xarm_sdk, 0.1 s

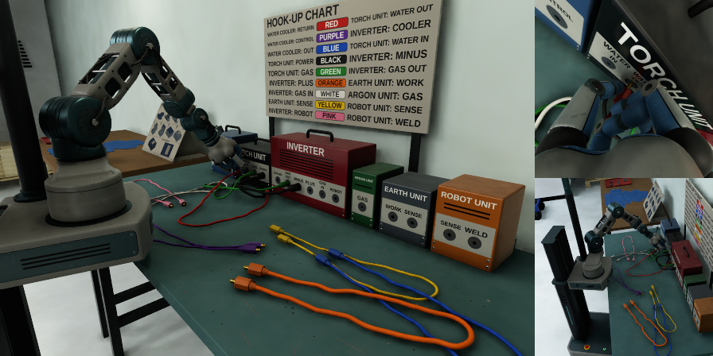R 527 441 63, 63 17 -76, 26 -97 0, 11, tips 0 -13 159, -12 0 127, 0 17 157, 24 0 97. Base. Camera 138 -742 391, 37 88 -28, 92 -39 -2
arm.set_servo_cartesian([527.0, 441.4, 63.0, 179.9, -40.5, 15.1])
arm.set_gripper_position(61)
arm.move_thumb(0.0, -13.1, 159.4)
arm.move_index(-12.4, 0.0, 127.1)
arm.move_middle(0.0, 17.4, 157.1)
arm.move_ring(23.6, 0.0, 96.5)
base.move(0.0, 0.0, 0.0)

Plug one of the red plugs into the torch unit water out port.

arm.set_servo_cartesian([532.4, 442.2, 62.8, 179.9, -40.6, 15.0])
arm.set_gripper_position(0)
arm.move_thumb(0.0, -4.8, 155.4)
arm.move_index(-13.5, 0.0, 127.2)
arm.move_middle(0.0, 4.6, 151.1)
arm.move_ring(23.5, 0.0, 98.7)
base.move(0.2, 0.0, 0.0)
